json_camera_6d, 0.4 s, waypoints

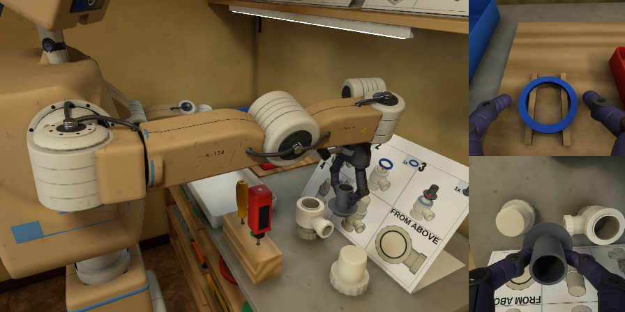R 251 90 747, 1 88 47, -33 -44 84, 28, tips 0 -21 145, 0 23 146. L 50 -66 1396, 71 37 60, 46 41 -79, 81, tips 0 49 146, 0 -49 147. Base. Camera 624, -1 -88 -47
{"right": {"position": [0.251, 0.090, 0.747], "rotation": [-0.943, 0.164, -0.289, -0.332, -0.437, 0.836], "gripper": 0.028, "thumb": [0.000, -0.021, 0.145], "index": [0.000, 0.023, 0.146]}, "left": {"position": [0.050, -0.066, 1.396], "rotation": [0.536, -0.836, -0.120, 0.461, 0.409, -0.788], "gripper": 0.081, "thumb": [0.000, 0.049, 0.146], "index": [0.000, -0.049, 0.147]}, "base": [0.000, 0.000, 0.000]}

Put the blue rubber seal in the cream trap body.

{"right": {"position": [0.251, 0.090, 0.746], "rotation": [-0.940, 0.168, -0.297, -0.341, -0.435, 0.833], "gripper": 0.014, "thumb": [0.000, 0.006, 0.132], "index": [0.000, -0.018, 0.123]}, "left": {"position": [0.050, -0.063, 1.398], "rotation": [0.546, -0.830, -0.116, 0.453, 0.409, -0.792], "gripper": 0.081, "thumb": [0.000, 0.049, 0.146], "index": [0.000, -0.049, 0.147]}, "base": [0.000, 0.000, -0.001]}
